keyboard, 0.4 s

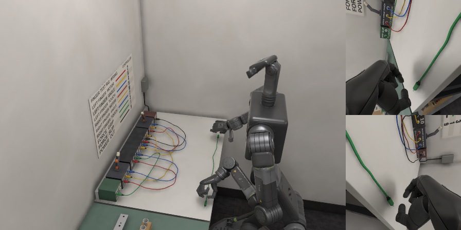R 291 1255 1803, 12 77 63, -98 -2 21, 7, tips 18 31 107, 18 63 108, 7 44 74, -10 41 66, -22 39 59. L 153 1255 1201, -16 77 -62, 97 2 -23, 7, tips 17 -31 106, 18 -63 108, 7 -44 74, -10 -40 66, -22 -40 59. Base. Camera 1296, -1 53 85, 100 1 0

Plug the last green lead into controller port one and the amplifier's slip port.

R> d2 w2 e1 x1 L> d1
